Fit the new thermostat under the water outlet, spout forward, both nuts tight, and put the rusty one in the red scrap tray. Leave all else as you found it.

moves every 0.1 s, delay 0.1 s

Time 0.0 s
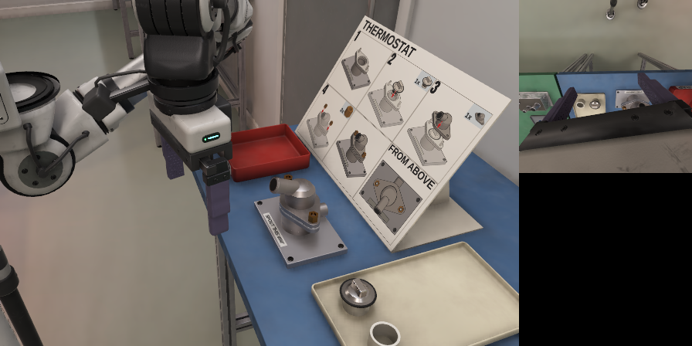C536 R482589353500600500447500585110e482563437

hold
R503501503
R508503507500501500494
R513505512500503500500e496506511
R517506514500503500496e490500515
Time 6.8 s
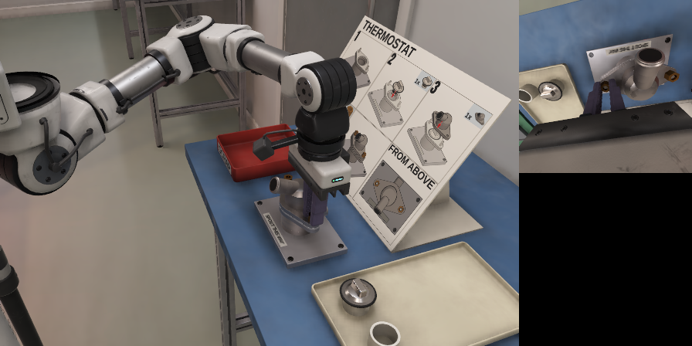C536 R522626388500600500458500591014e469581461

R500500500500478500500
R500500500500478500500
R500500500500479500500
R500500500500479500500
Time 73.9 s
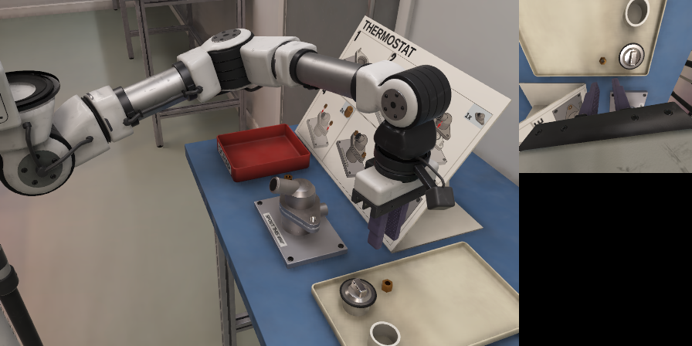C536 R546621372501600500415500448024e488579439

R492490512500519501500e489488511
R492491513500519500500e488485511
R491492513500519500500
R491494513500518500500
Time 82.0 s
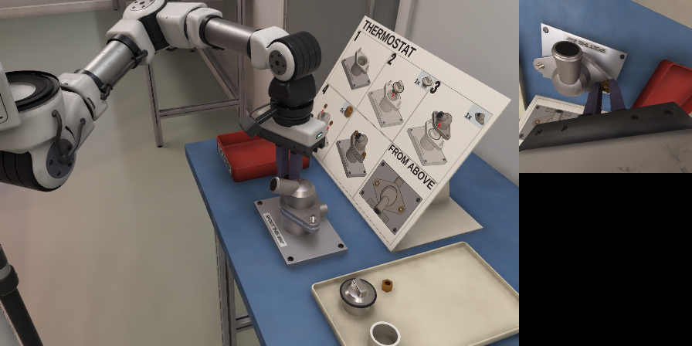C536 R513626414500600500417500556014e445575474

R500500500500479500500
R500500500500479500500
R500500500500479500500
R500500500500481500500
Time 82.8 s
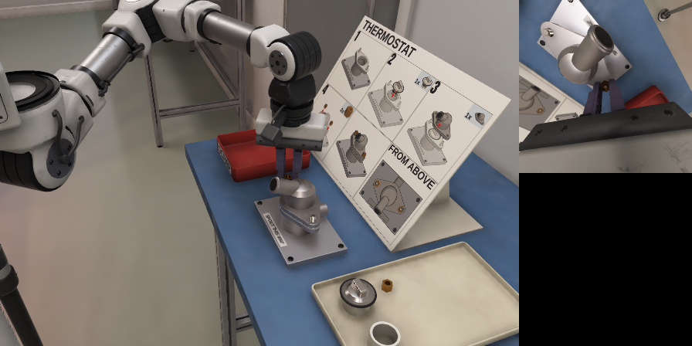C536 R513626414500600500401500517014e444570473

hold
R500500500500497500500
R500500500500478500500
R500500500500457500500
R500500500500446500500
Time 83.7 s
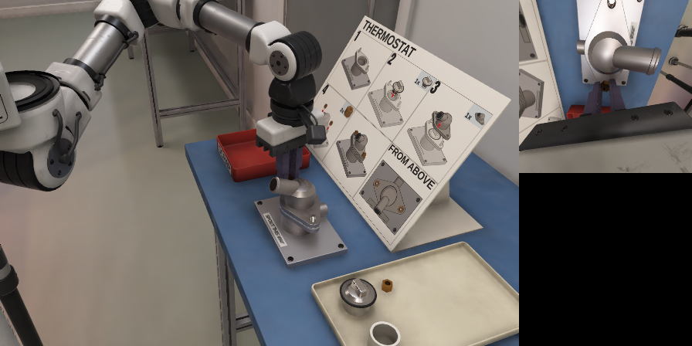C536 R513626414500600500427500432014e442561469

R500500500500444500500
R500500500500444500500
R500500500500445500500
R500500500500445500500
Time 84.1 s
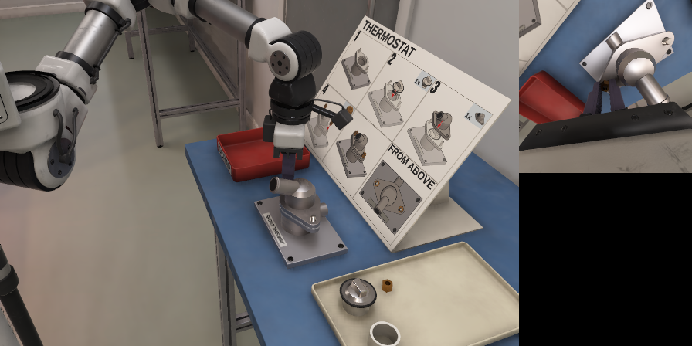C536 R513626414500600500500500400014e440551465

R500500500500444500500
R500500500500444500500
R500500500500445500500
R500500500500445500500
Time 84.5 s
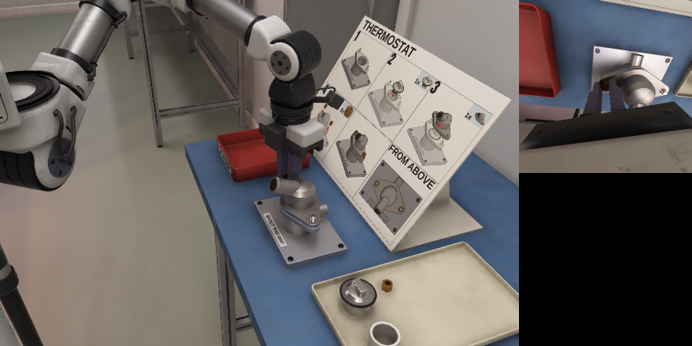C536 R513626414500600500573500431014e439547462

R500500500500444500500
R500500500500444500500
R500500500500448500500
R500500500500467500500
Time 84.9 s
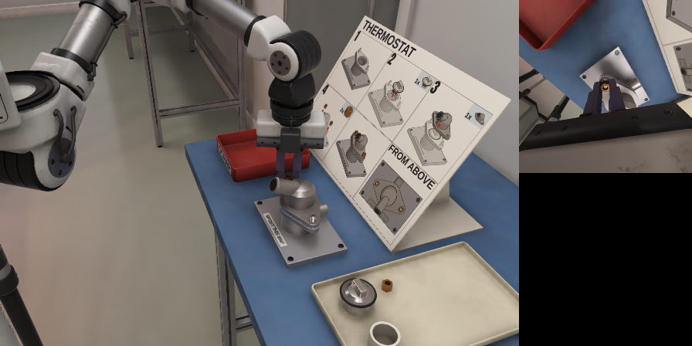C536 R513626414500600500600500506014e439547462

hold
R500500500500498500500
hold
hold
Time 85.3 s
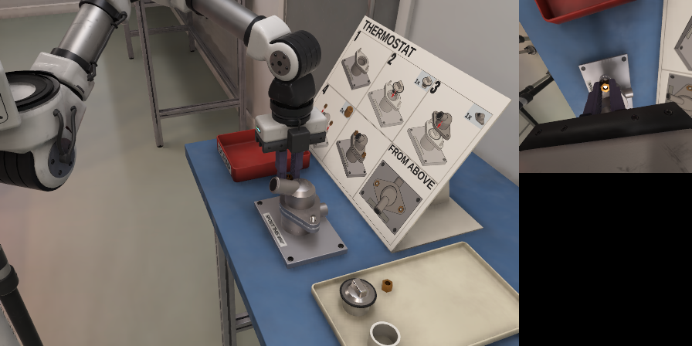C536 R513626414500600500594500534014e439547462

R500499500
R500498500e500505504
hold
hold
R500500500500500500515
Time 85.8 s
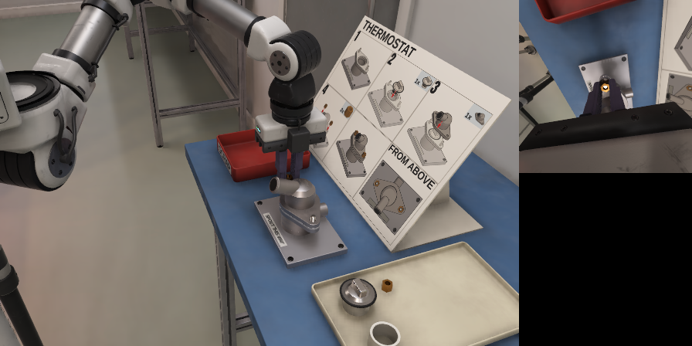C536 R513626414500600500594500534014e439549463

R500500500500500500510
hold
hold
hold
hold
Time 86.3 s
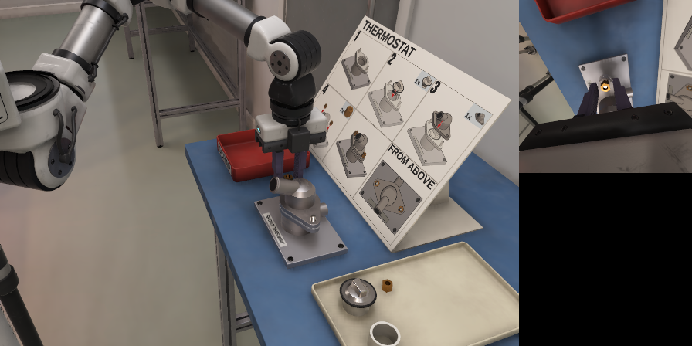C536 R513626414500600500594500534024e439549463

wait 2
R500500500500511500500
R500500500500535500500
R499500500500553500500
R500500500500560500500
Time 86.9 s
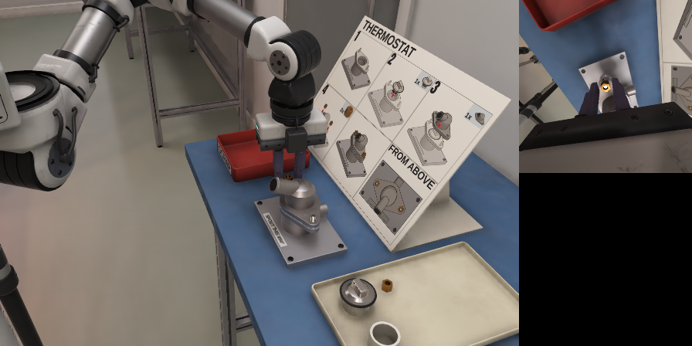C536 R513626414500600500599500513024e440551465

R500500500500561500500
R501500500500562500500
R500500500500562500500
R500500500500561500500
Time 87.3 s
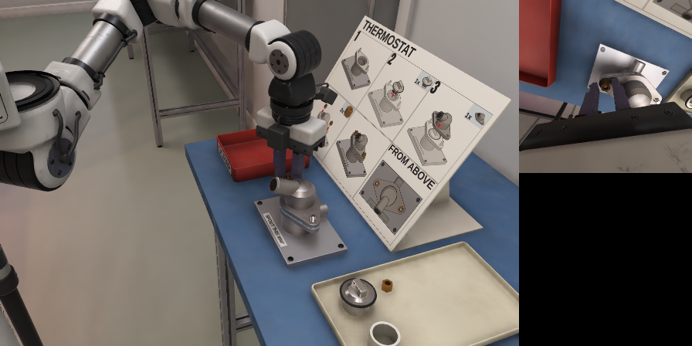C536 R513626414500600500564500423024e443564471

R500500500500561500500
R500500500500561500500
R500500500500561500500
R500500500500561500500
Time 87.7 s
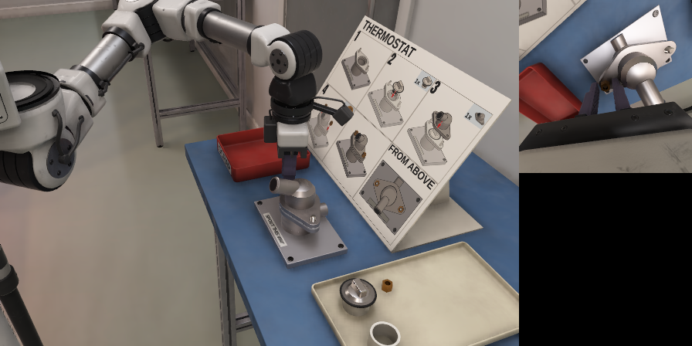C536 R513626414500600500480500402024e445573473

R500500500500562500500
R500501500500562500500
R500501500500550500500
R500500499500526500500
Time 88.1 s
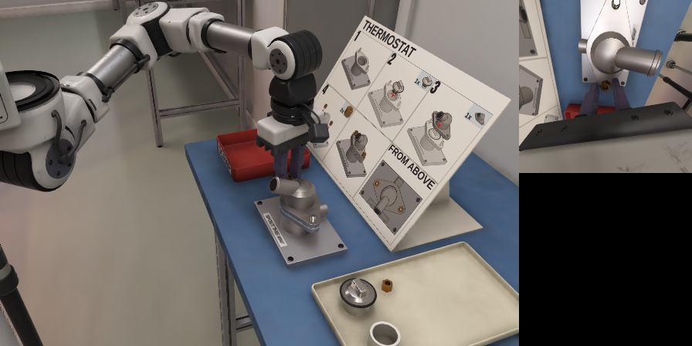C536 R513626414500600500412500453024e447581474

R500500500500508500500
hold
R500500500
hold
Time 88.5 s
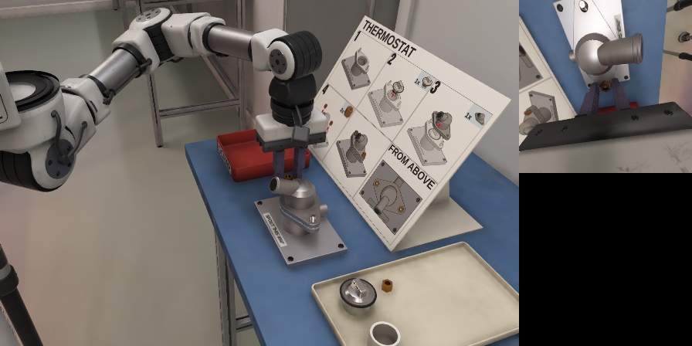C536 R513626414500600500406500466024e448581474

hold
R500500500500500500494
hold
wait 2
R500500500500500500494
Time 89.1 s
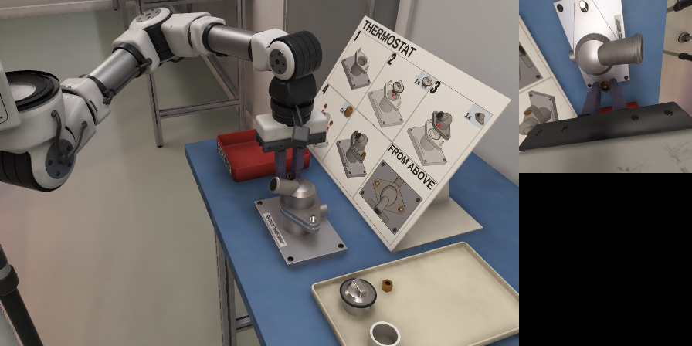C536 R513626414500600500406500466018e448581474

hold
R500500500500500500495
hold
R500500500500500500495
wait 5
R500500500500489500500
R500500500500467500500
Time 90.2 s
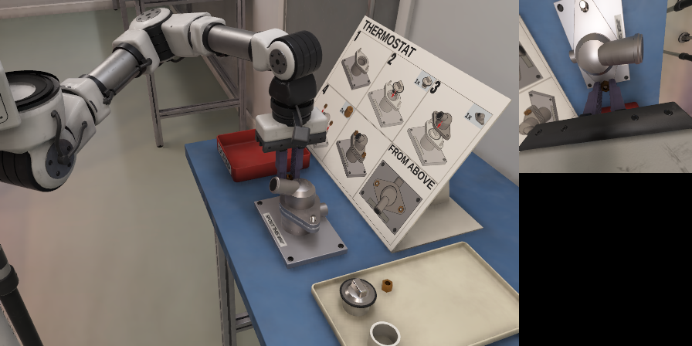C536 R513626414500600500406500465014e448581474

R500500500500450500500
R500500500500444500500
R500500500500443500500
R500500500500443500500
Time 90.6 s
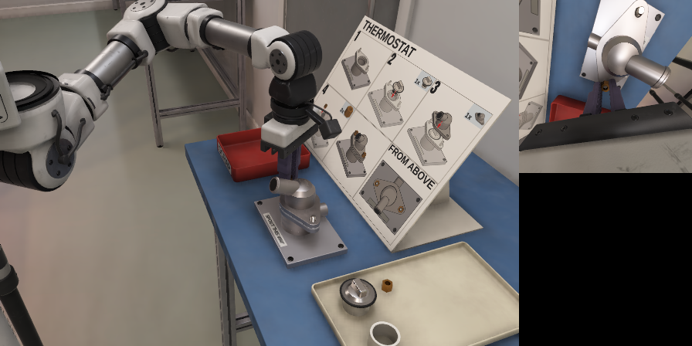C536 R513626414500600500452500412014e446576474

R500500500500443500500
R500500500500443500500
R500500500500443500500
R500500500500443500500
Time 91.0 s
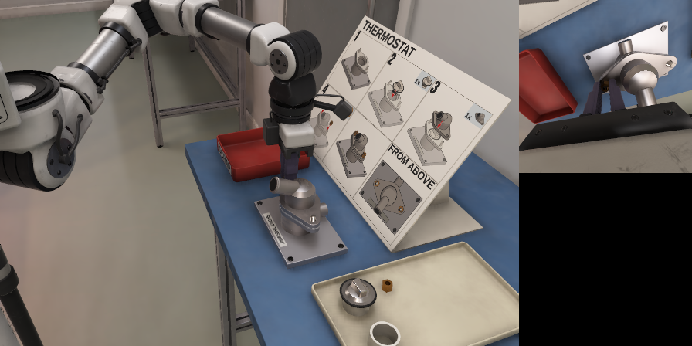C536 R513626414500600500533500406014e443567472

R500500500500442500500
R500500500500442500500
R500500500500443500500
R500500500500443500500
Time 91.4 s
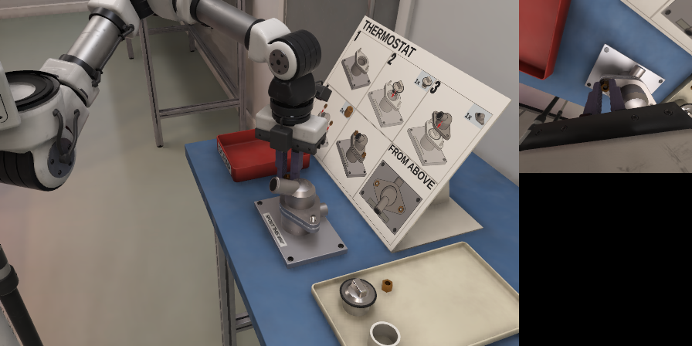C536 R513626414500600500592500462014e441557468

R500500500500443500500
R500500500500454500500
R500500500500475500500
hold
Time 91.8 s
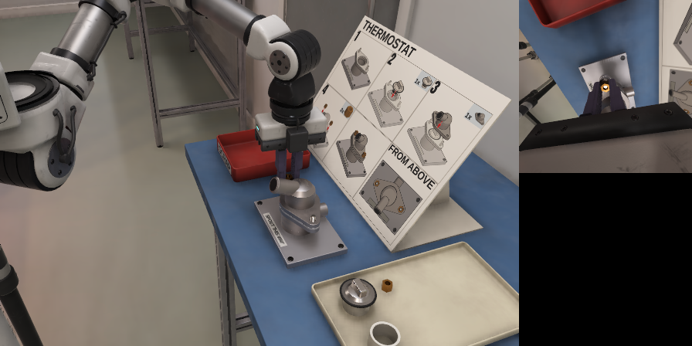C536 R513626414501600500595499532014e439547462

hold
R500499500500500500500
R500498500e501505503
Re501505504
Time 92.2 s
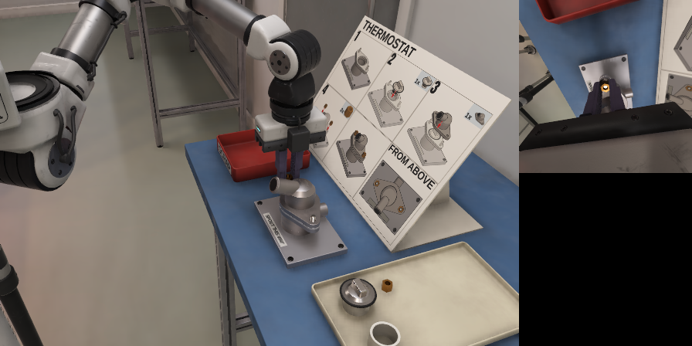C536 R513626414500600500594500535014e439547462

hold
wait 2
R500500500500500500514
R500500500500500500510
hold
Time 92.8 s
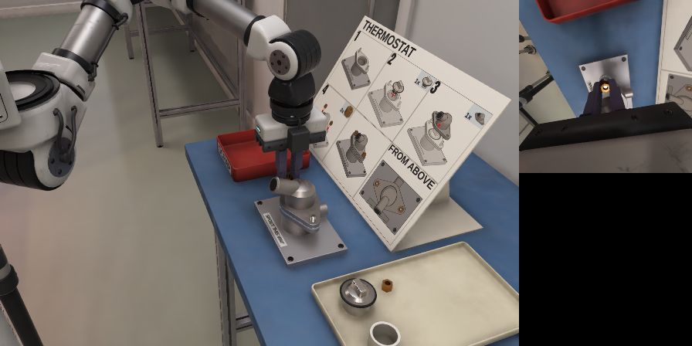C536 R513626414500600500594500535014e439549463

hold
hold
hold
hold
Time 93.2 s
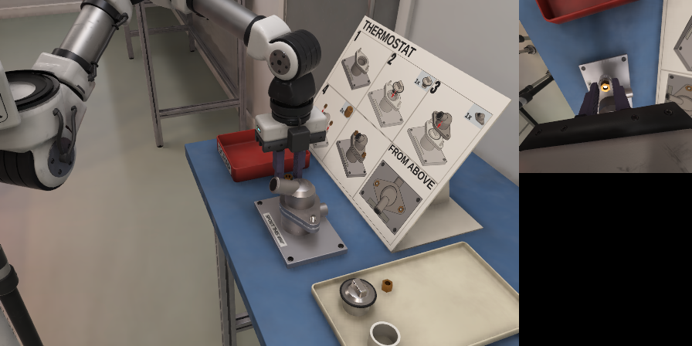C536 R513626414500600500594500535024e439549463

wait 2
R500500500500509500500
R500500500500532500500
R500500500500552500500
R500500499500560500500
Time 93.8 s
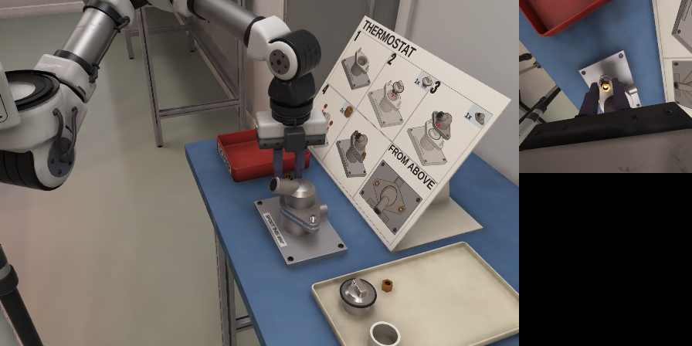C536 R513626414500600500600500505024e440551465

R500500499500561500500
R500500500500562500500
R500500501500562500500
R500500500500561500500
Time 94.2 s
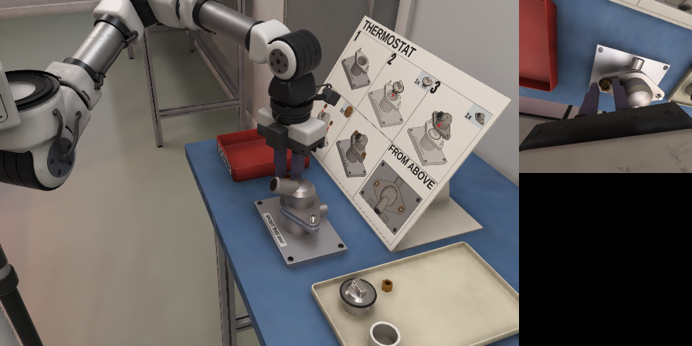C536 R513626414500600500566500425024e442562470

R500500500500561500500
R500501500500561500500
R500501500500561500500
R501500500500561500500
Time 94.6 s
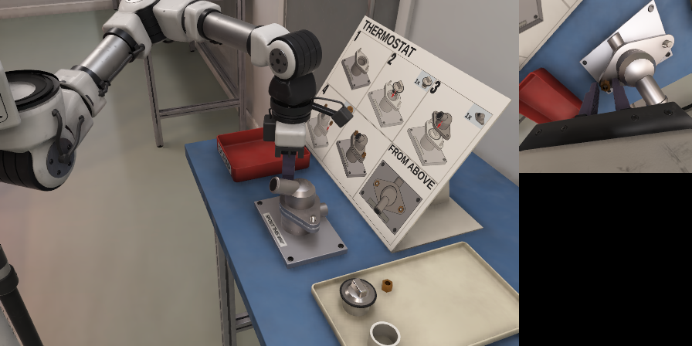C536 R513626414500600500483499401024e444571473

R500500499500562500500
R500500500500562500500
R500500500500552500500
R500500500500529500500
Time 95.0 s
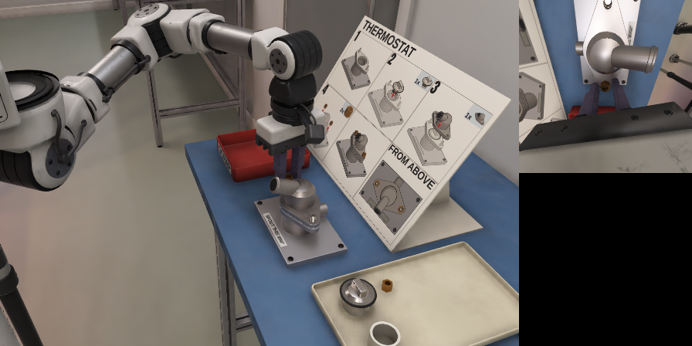C536 R513626414500600500409500458024e447581474

hold
R500500500
hold
hold
R500500500500500500494
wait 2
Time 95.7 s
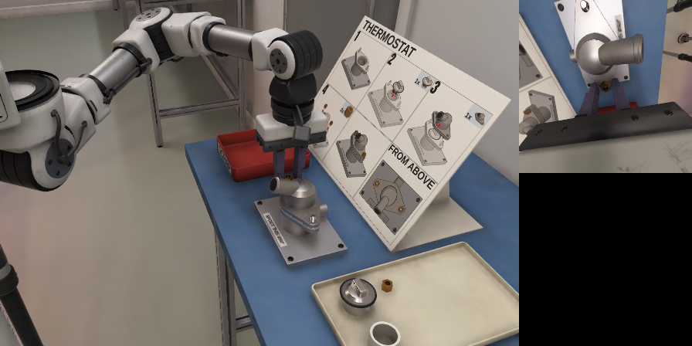C536 R513626414500600500406500465024e448581474

hold
R500500500500500500494
hold
R500500500500500500495
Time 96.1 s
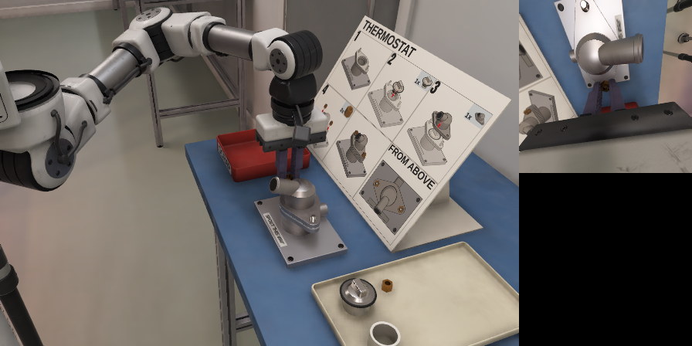C536 R513626414500600500406500465015e448581474

hold
R500500500500500500495
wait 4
R500500500500491500500
R500500500500470500500
R500500500500452500500
R500500500500444500500
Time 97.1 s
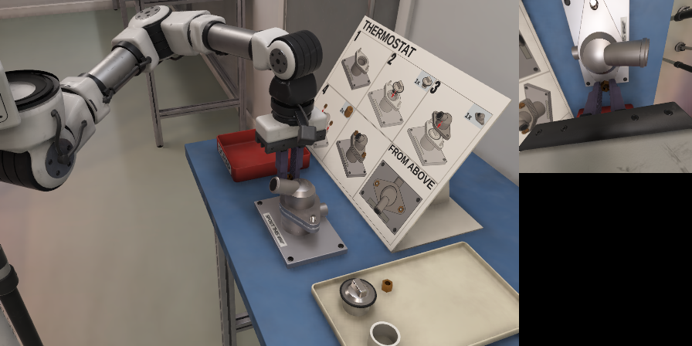C536 R513626414500600500414500448014e447579474

R500500500500443500500
R500500500500443500500
R500500500500443500500
R500500500500442500500
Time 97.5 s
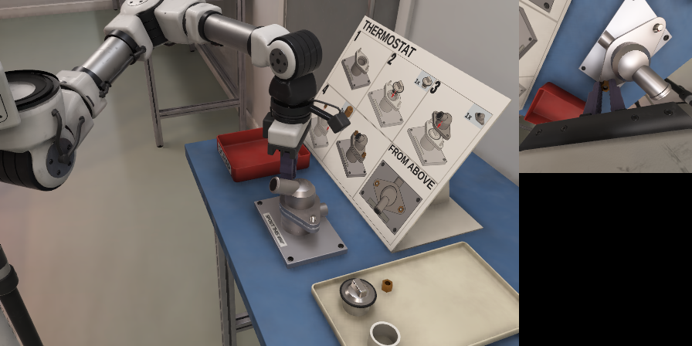C536 R513626414500600499480499402014e445571473

R500500500500442500500
R500500500500443500500
R500500500500443500500
R500500500500443500500
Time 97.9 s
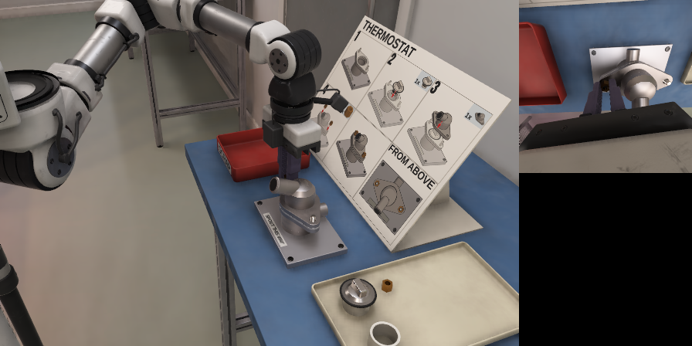C536 R513626414501600500568499426014e441559469

R500500500500443500500
R500500500500443500500
R500500500500443500500
R500500500500451500500
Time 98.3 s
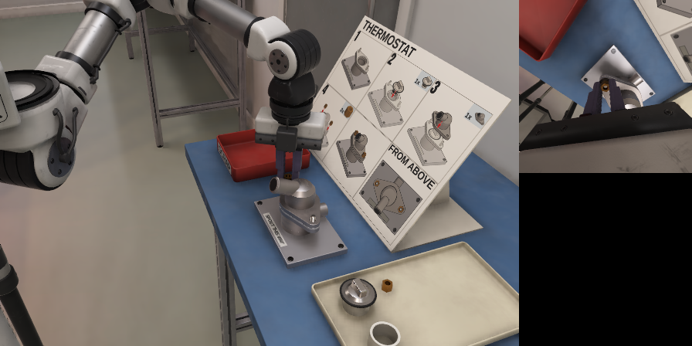C536 R513626414501600500600499501014e439549463

R500500500500473500500
hold
R500500500500499500500
hold
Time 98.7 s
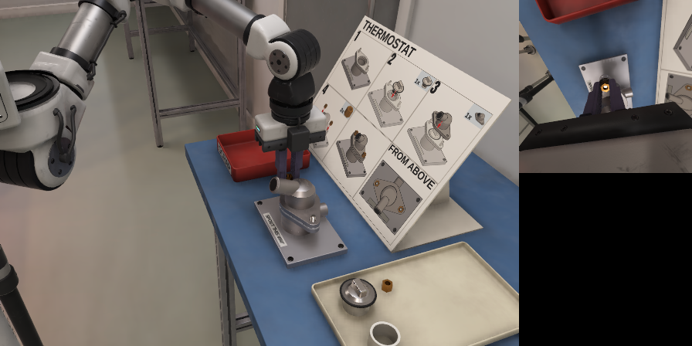C536 R513626414501600500594499535014e439547462

hold
R500499500e500504503
R500498500e501505503
Re500503502
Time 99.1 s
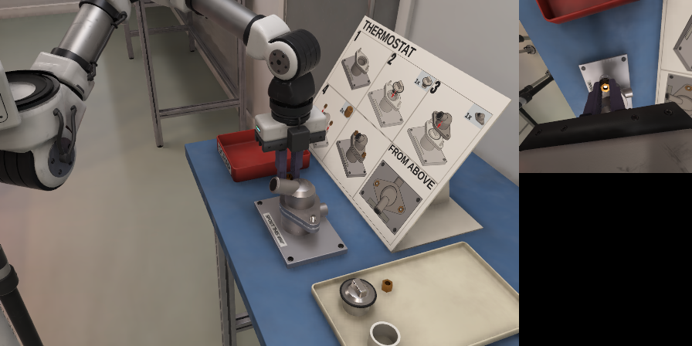C536 R513626414501600500594499535014e439548463

hold
hold
R500500500500500500514
R500500500500500500510
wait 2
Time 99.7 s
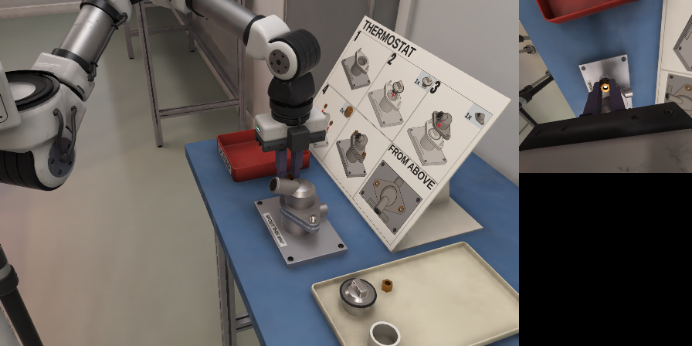C536 R513626414501600500594499535018e439549463

hold
hold
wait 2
R500500500500513500500
R500500500500537500500
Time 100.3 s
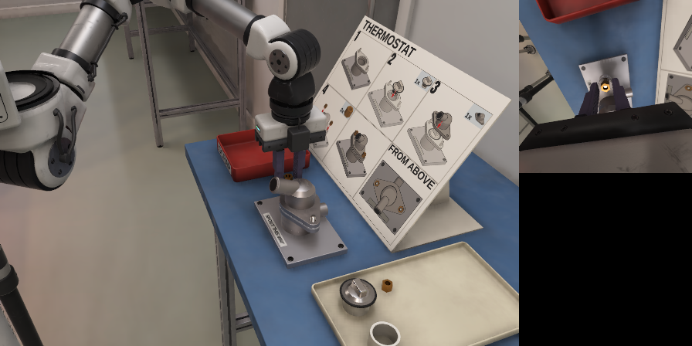C536 R513626414501600500594499535024e439549463

R500500500500555500500
R500500499500561500500
R500500500500561500500
R500500500500561500500
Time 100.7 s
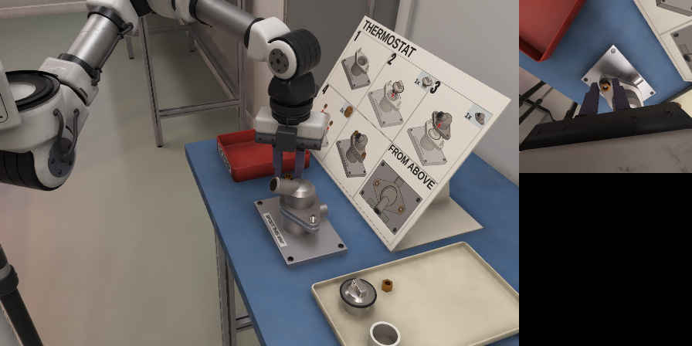C536 R513626414501600500595499468024e441557468

R500500500500561500500
R500500500500561500500
R500500500500562500500
R500501500500562500500
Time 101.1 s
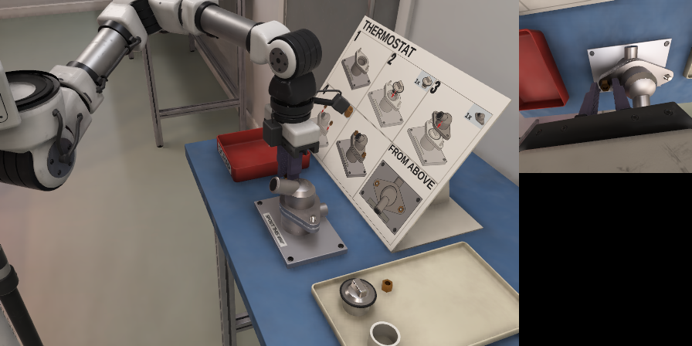C536 R513626414500600499534499406024e443567472

R500500500500561500500
R500500500500561500500
R500500500500561500500
R500501500500561500500
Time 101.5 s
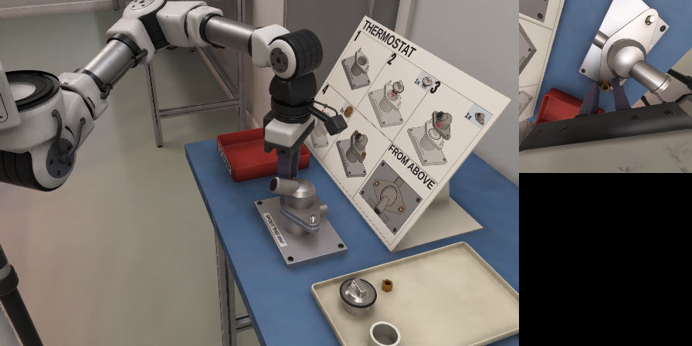C536 R513626414499600499438499421024e447578474

R500500500500548500500
R500500500500525500500
hold
hold
